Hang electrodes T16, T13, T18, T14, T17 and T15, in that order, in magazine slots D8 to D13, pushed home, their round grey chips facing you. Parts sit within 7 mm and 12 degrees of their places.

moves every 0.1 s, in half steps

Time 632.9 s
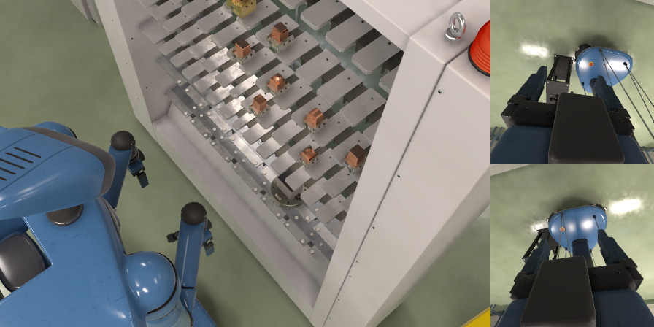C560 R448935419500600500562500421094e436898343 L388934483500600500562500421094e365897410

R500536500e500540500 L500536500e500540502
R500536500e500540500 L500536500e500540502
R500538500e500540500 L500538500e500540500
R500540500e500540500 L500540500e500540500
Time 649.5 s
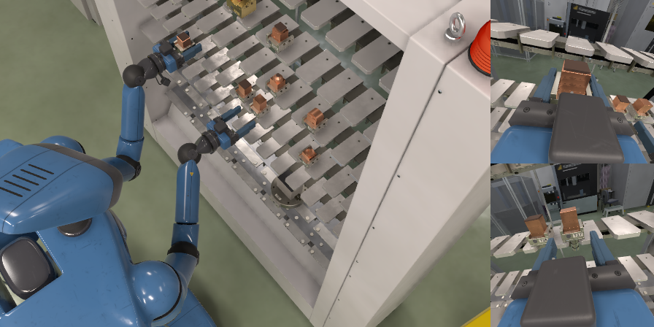C560 R489868503578500562562500422066e439897392 L447836556578500562562500422059e385898473

hold
R498498498
hold
hold
R508498505
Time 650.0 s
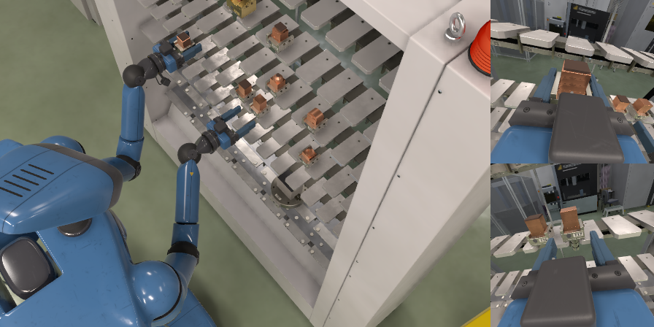C560 R489868504578500562562500422066e439897392 L447836556578500562562500422059e385898473

R519498513
R534498525
R546496531
R550498536
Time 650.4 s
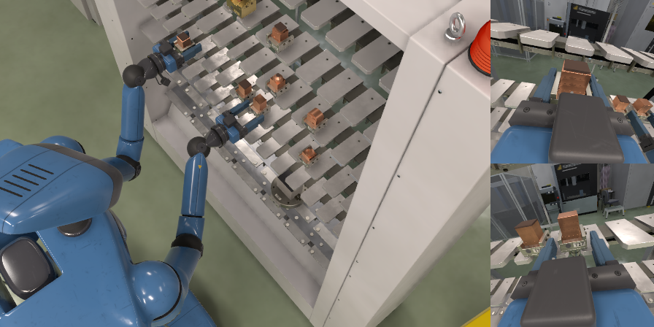C560 R498868510578500562562500422066e442893397 L447836556578500562562500422059e385898473

R547498538
R538500531
R530500522
R519498513
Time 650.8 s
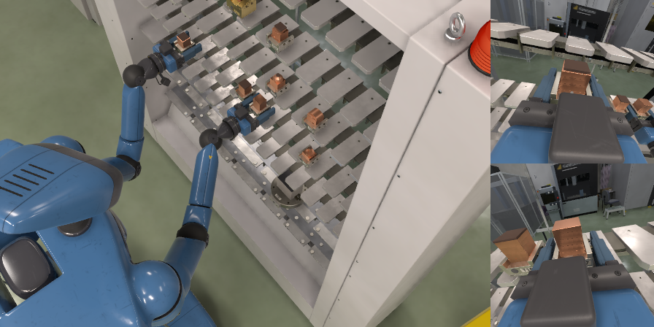C560 R506869517578500562562500422066e446887403 L447836556578500562562500422059e385898473

R510498505
R502498500
hold
hold
R498498496502500500474
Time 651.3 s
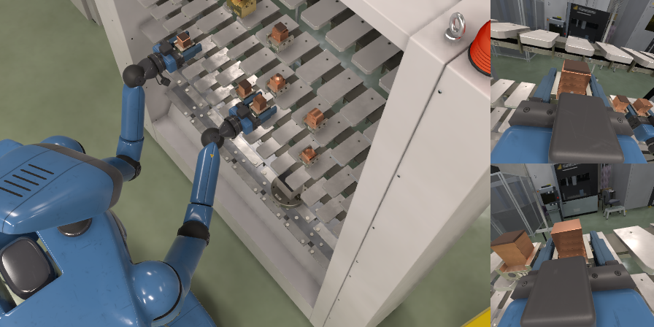C560 R507869518578500562562500422066e447886404 L447836556578500562562500422059e385898473

hold
R500498498500500500500
hold
hold
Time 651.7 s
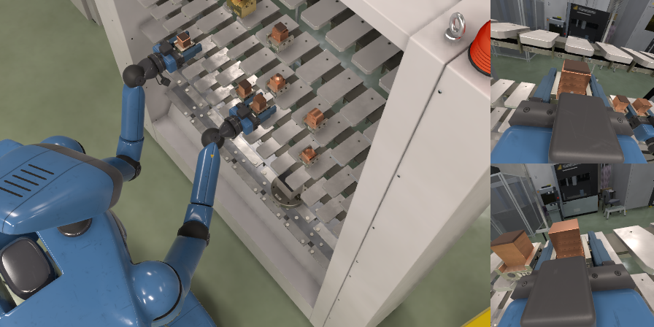C560 R507869518578500562562500422059e447886404 L447835556578500562562500422059e385898473

hold
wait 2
R496492496
R494486494
R485486487
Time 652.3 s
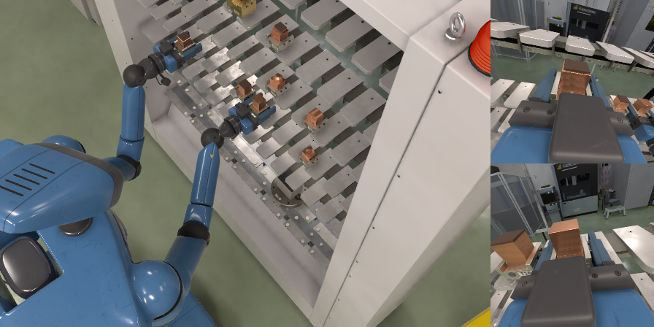C560 R507869518578501562562500422059e447886404 L447836557578500562562500422059e385898473

R472486476
R459486463
R447486454 L497492490
R444488450 L505500480
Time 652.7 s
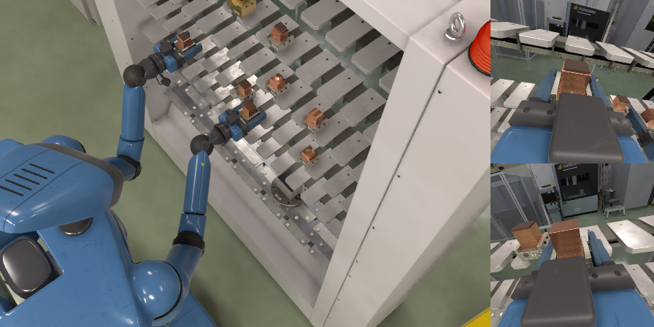C560 R497868510578500562562500422059e443892399 L447836556578500563563500422059e385899473

R447486452 L516508469
R473488454 L534522450
R502490450 L549532431
R533492434 L558536424
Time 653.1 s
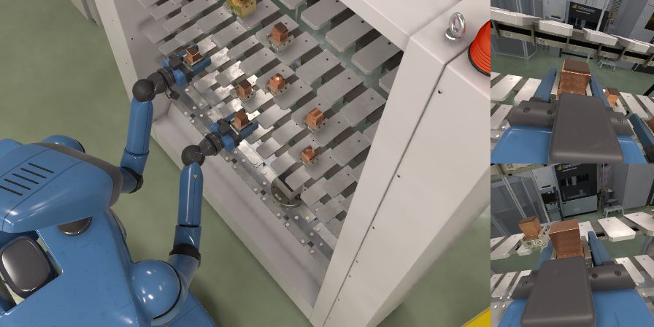C560 R493868500578500562562500422059e440898391 L456843545578500563563500422059e387903464

R554492418 L560536422
R565492410 L558536420
R565492410 L556536422
R563492412 L554538424
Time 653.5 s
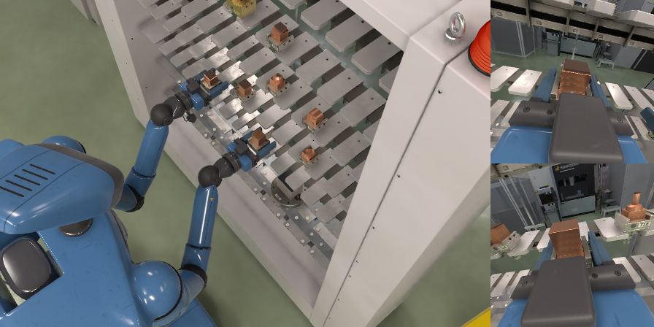C560 R508868481578500562562500422059e444906377 L470853528578500563563500422059e388909449

R562492414 L556540422
R564494416 L556538422
R564494416 L556536422
R564496414 L553534428
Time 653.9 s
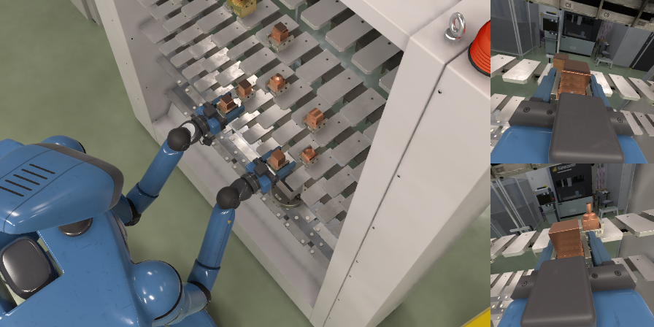C560 R523868462578500562562500422059e447910366 L483863512578500563563500422059e387912438

R562496414 L547530437500502500500
R562494414 L531518454
R564494414 L514508473
R564494414 L503502488
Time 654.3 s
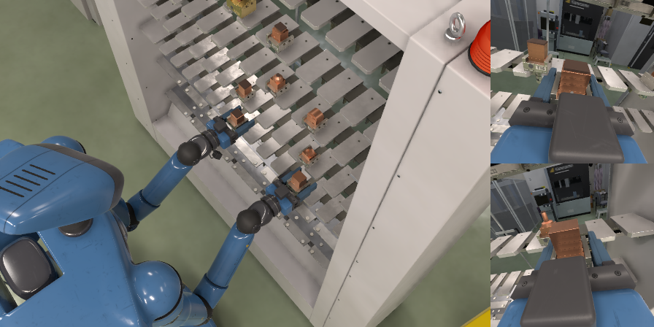C560 R538868443578500562562500422059e449912356 L489868503578500562562500422059e386913433

R562494416 L498498496
R560492422 L498494496
R553494430
R536494448
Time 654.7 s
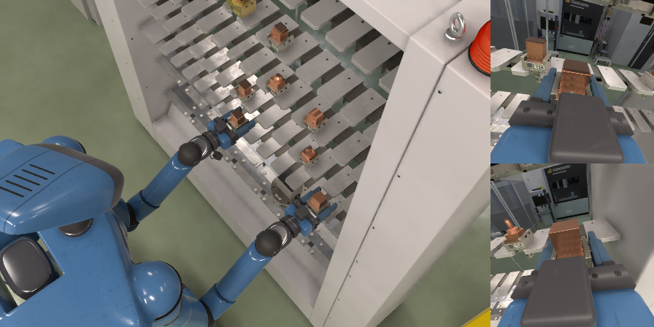C560 R551868427578500562562500422059e451913351 L490868503578500562562500422059e386913433

R518494467
R505494484
R498494494
hold
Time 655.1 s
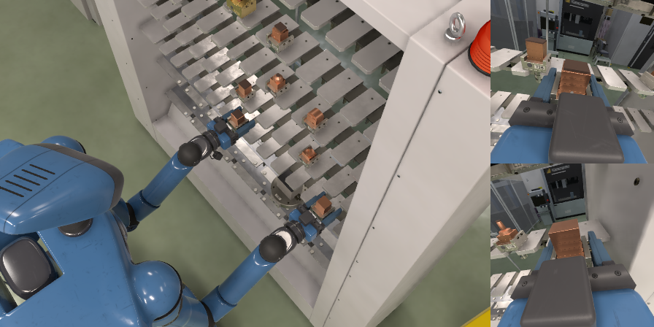C560 R553868424578500562562500422059e452913350 L489868503578500562562500422059e386913433

hold
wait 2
L494494500
R494492498
hold
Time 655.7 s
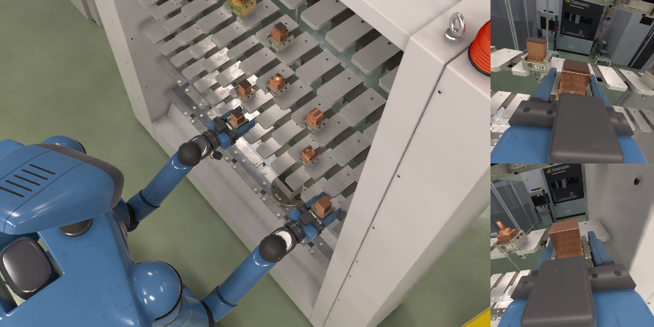C560 R553868424578500562562500422059e452913350 L489868503578500562562500422059e386913433

L496494498
R496494498
hold
L502494500
L510496507
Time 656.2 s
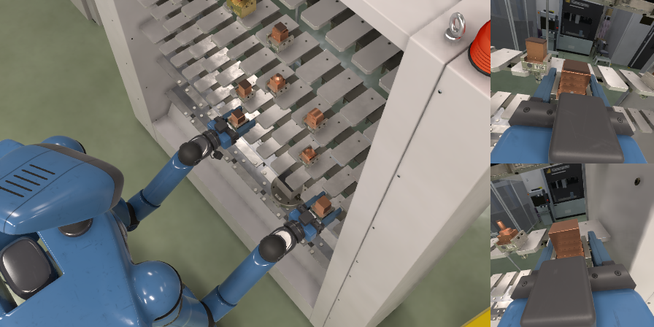C560 R553868425578500562562500422059e452913350 L490868504578500562562500422059e386913434

L523496518
L536496529
L544494535
L545494537
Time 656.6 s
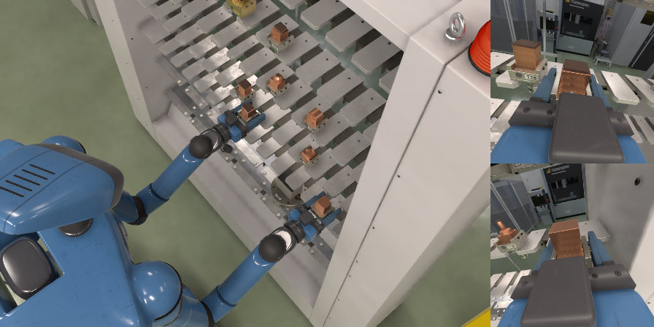C560 R553868425578500562562500422059e452913350 L499868511578500562562500422059e393910438

L542494533
L532494526
L523494518
L513496511
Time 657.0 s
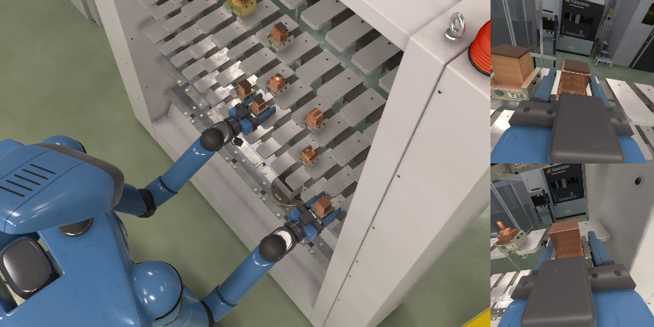C560 R553868425578500562562500422059e452913350 L507869517578500562562500422059e401907443

L506498504
L502498502
L498502500500500500514
L498502500500500500507
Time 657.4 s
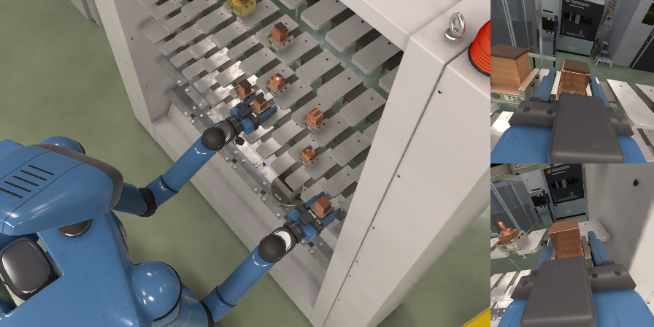C560 R552868424578500562562500422059e452913350 L508869518578500562562500422059e402906444

hold
hold
hold
hold
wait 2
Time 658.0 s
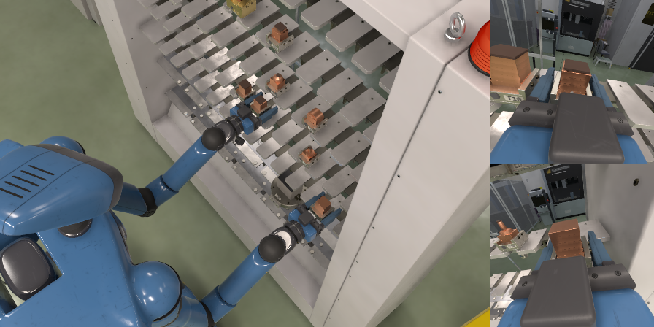C560 R552868424578500562562500422059e452913350 L508869518578500562562500422066e402906444

L489500491
L475498480
L456496465
L441494454
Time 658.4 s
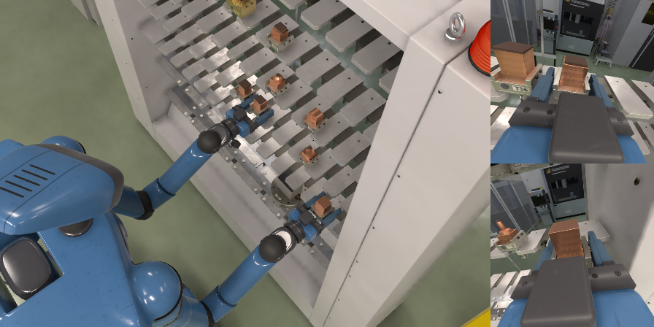C560 R553868425578500562562500422059e452913350 L503869514578500562562500422066e397909441

L436496449
L440498449500500500508
L467498453
L499498458
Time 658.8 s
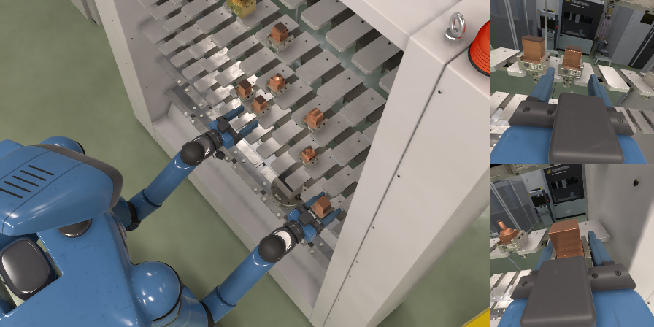C560 R552868424578500562562500422059e452913350 L491869503578501562562500422066e387913434

L528496446
L547496431
L556498422
L558498420
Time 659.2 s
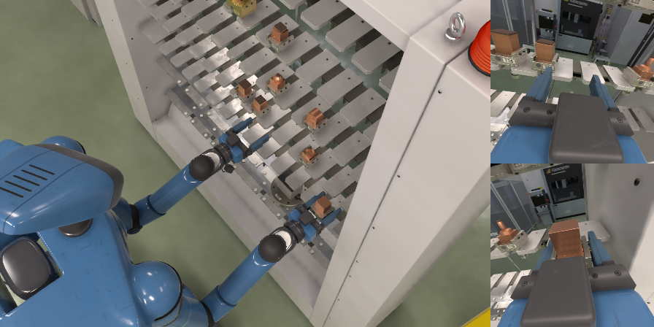C560 R553868424578500562562500422059e452913350 L501869489578500562562500422074e391912431

L560498420
L562498422500500498500
L562498420
L560496420
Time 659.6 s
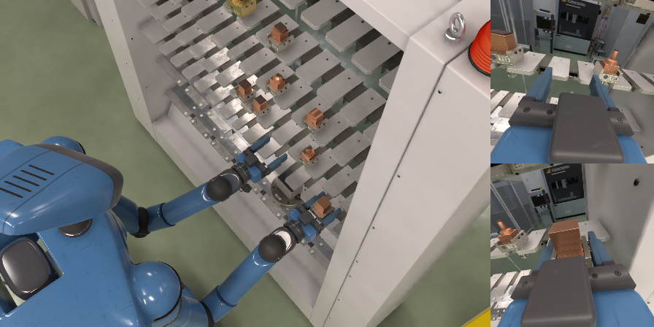C560 R552868424578500562562500422059e452913350 L515869471578500563563500422074e400909427

L555496428
L549496437
L531498456
L516498475
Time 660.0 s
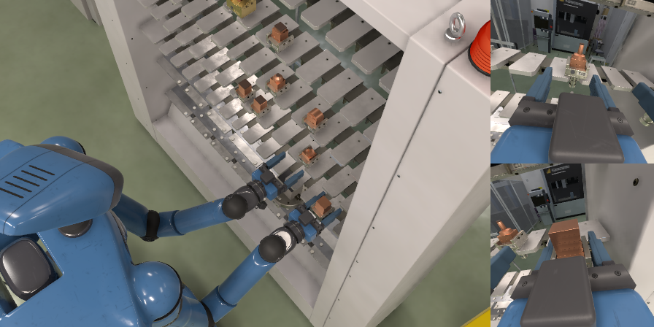C560 R553868424578500562562500422059e452913350 L526868458578500563563500422074e409906422

L507498488
L500498494
hold
hold
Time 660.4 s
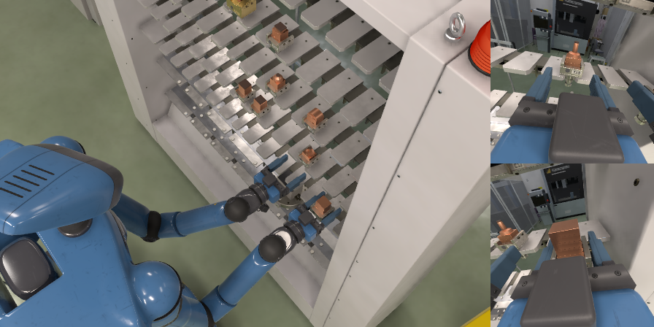C560 R552868424578500562562500422059e452913350 L527868456578500562562500422074e410905422

hold
hold
hold
L498498502
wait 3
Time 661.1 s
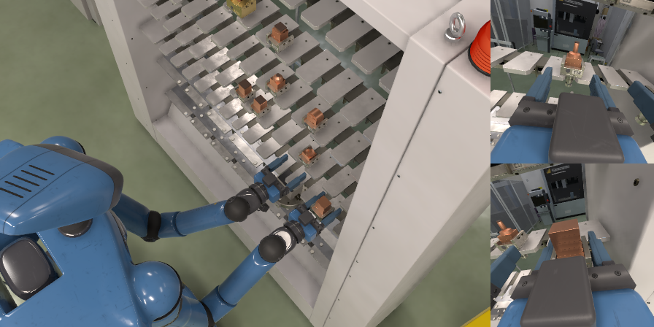C560 R552868424578500562562500422059e452913350 L527869456578500562562500422074e410905422

L505498508
L517498517
L532498526
L544500535
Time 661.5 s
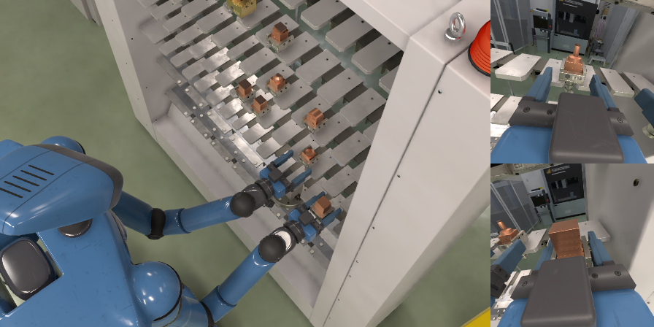C560 R552868424578500562562500422059e452913350 L533868461578500562562500422074e413903423

L547500542
L545500539
L538498533
L528498524
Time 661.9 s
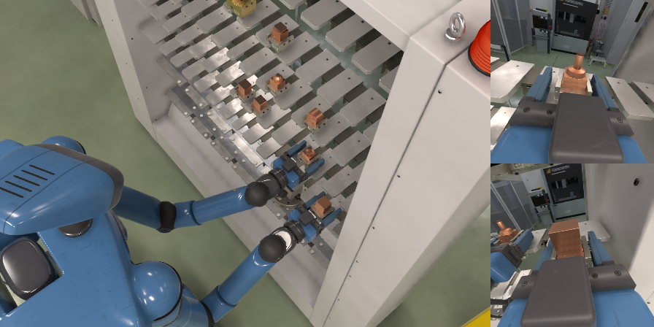C560 R553868424578500562562500422059e452913350 L543869469578500562562500422074e422898427

L517500515
L510498507
L502498502
hold
L498498500500500500466
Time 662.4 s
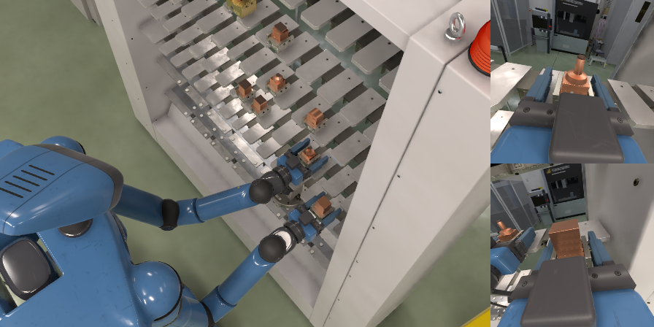C560 R552868424578500562562500422059e452913350 L545869471578500562562500422074e424896428

hold
hold
hold
hold
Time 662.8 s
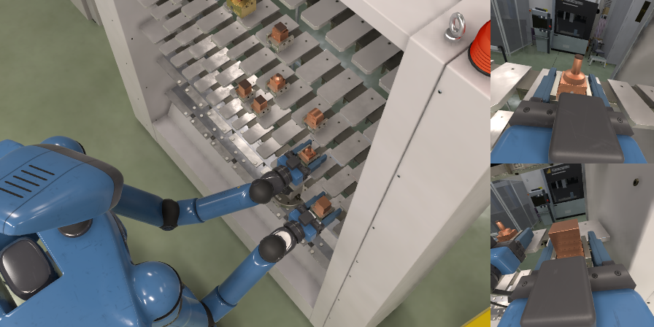C560 R553868424578500562562500422059e452913350 L545869471578500562562500422059e424896428

hold
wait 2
L494492498
L492486495
L483484489
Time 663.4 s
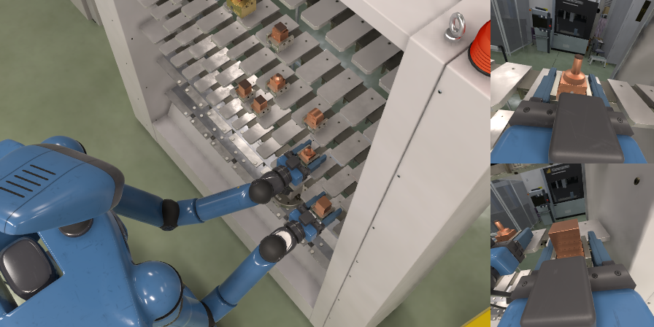C560 R553868425578500562562500422059e452913350 L545869470578500562562500422059e424896428

L470484478
L454488465
L445490458
L441490454
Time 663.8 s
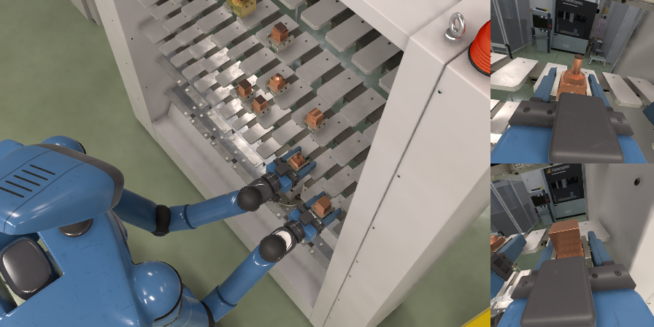C560 R553868425578500562562500422059e452913350 L535868463578500562562500422059e417901425

L443490458
L449492480
L455494509
L447494542
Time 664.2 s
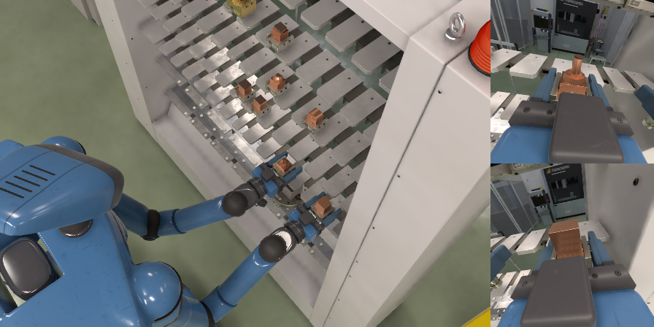C560 R553868424578500562562500422059e452913350 L524868461578500562562500422059e409906423

L435492565
L430494577
L430496581
L434496575
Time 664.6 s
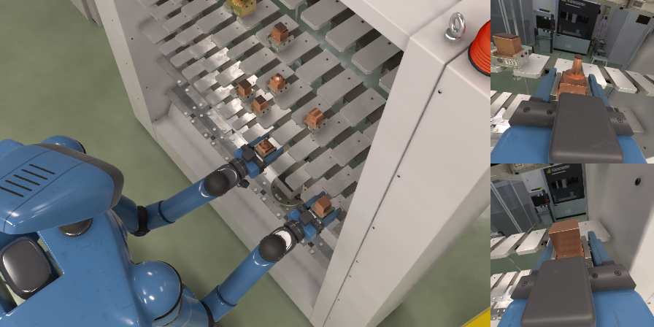C560 R553868425578500562562500422059e452913350 L510868479578500562562500422059e398910428

L443494564
L459494543
L474494522
L485494509
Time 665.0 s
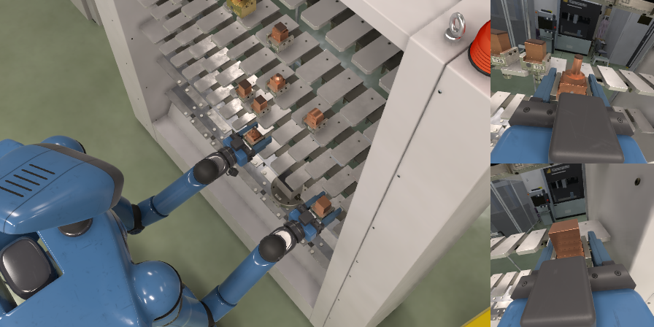C560 R553868425578500562562500422059e452913350 L502868488578500562562500422059e393912431

hold
L496496500
hold
hold
hold
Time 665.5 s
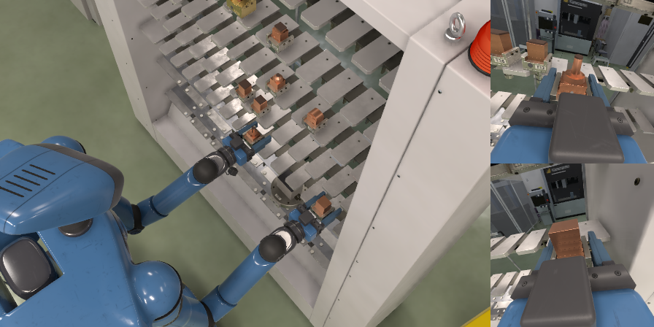C560 R553868425578500562562500422059e452913350 L502868488578500562562500422059e392912431

hold
hold
L494492496
hold
L496494496
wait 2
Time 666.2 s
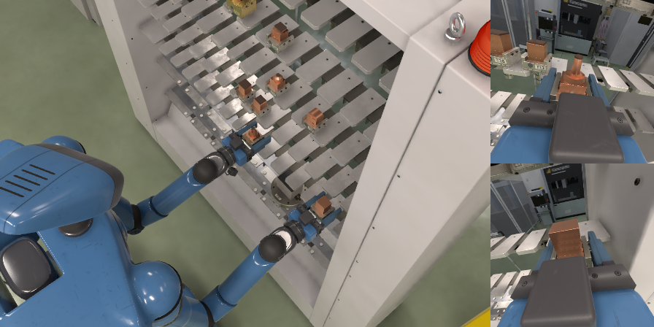C560 R553868425578500562562500422059e452913350 L502868488578500562562500422059e392912431

L508496503
L519498511
L530496524
L540496533
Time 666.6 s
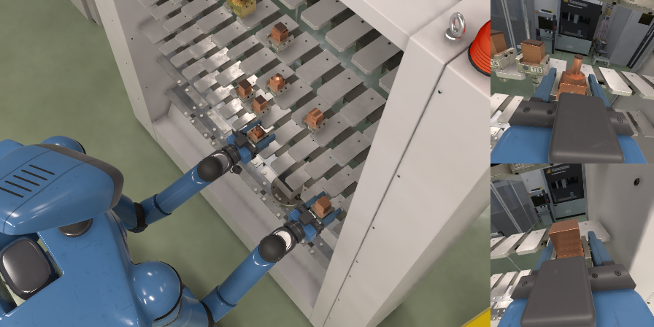C560 R553868424578500562562500422059e452913350 L507868491578500562562500422059e396910433

L545494537
L545494537
L538494531
L526494522
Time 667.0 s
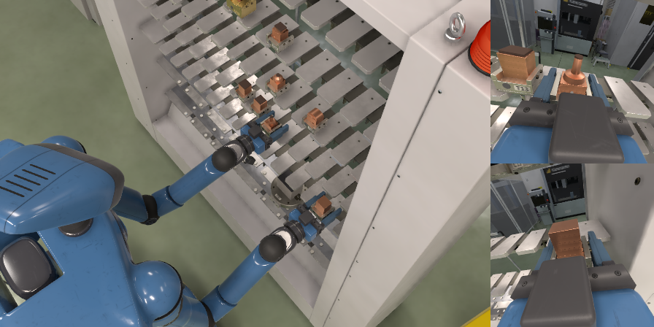C560 R553868425578500562562500422059e452913350 L518869500578500562562500422059e405906437

L515496515
L509498509
L504498502
L500502500500500500514
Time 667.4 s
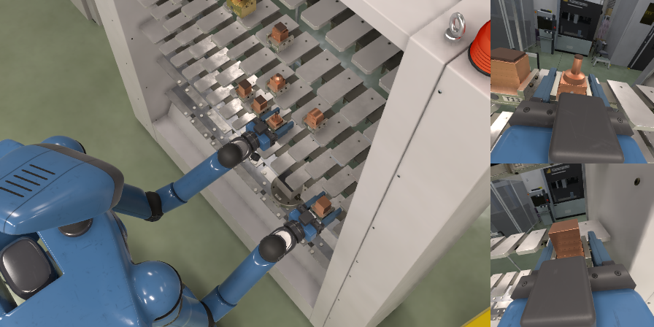C560 R553868425578500562562500422059e452913350 L521869502578500562562500422059e408905439

L498502500500500500507
hold
hold
hold
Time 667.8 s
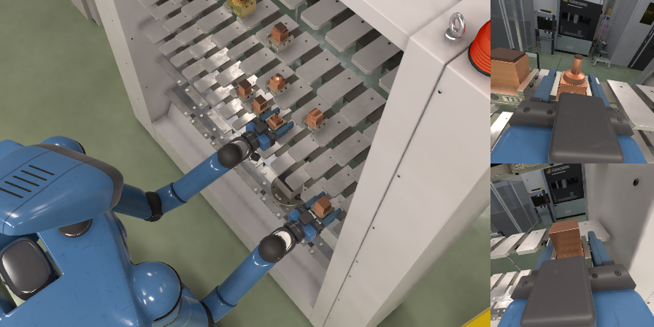C560 R552868424578500562562500422059e452913350 L521869502578500562562500422059e408905439

hold
hold
hold
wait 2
L487500489
